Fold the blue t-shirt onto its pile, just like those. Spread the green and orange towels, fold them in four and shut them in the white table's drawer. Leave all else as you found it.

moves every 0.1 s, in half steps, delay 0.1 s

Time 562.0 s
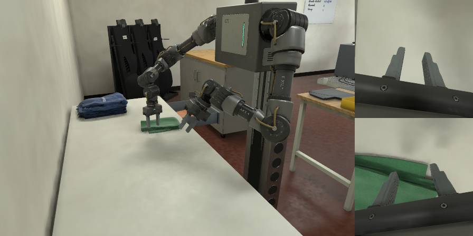C522 R458651599500600500423499436056e481557650 L503615503441581492574557535032e587595458

hold
hold
R502516499
R504530498
R504538500
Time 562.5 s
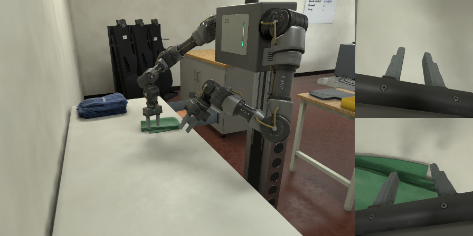C522 R458654599500600500423500436056e481558649 L503615503441581492574557535032e587595458

R501536502
R502530499
R500520500
R497508508
R497502515
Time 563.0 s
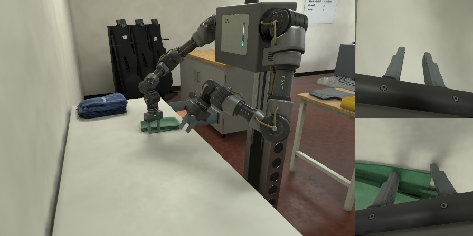C522 R458661599500600500423500436056e483562647 L503615503441581492574557535032e587595458

R495500521
R494502519
R497504511
R499506503
R500506500
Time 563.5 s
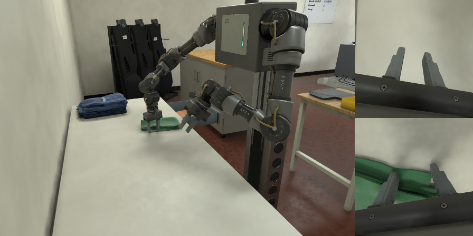C522 R457662603500600500423500436055e483561649 L503615503441581492574557535032e587595458

R500508500
hold
hold
hold
R501498502
R501490502
